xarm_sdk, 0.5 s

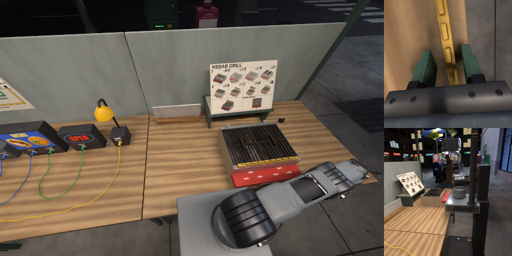R 182 -705 29, 1 -50 -87, -100 -1 0, 42. Base. Head -8 50. Camera 16 155 802, 64 -9 -77, -14 -99 0
arm.set_servo_cartesian([182.0, -705.0, 29.1, -179.9, -29.9, -89.3])
arm.set_gripper_position(377)
base.move(0.0, 0.0, 0.0)
head.move(-8.2, 50.0)

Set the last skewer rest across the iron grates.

arm.set_servo_cartesian([180.9, -704.5, 24.5, -179.9, -29.9, -89.4])
base.move(0.1, 0.0, 0.0)
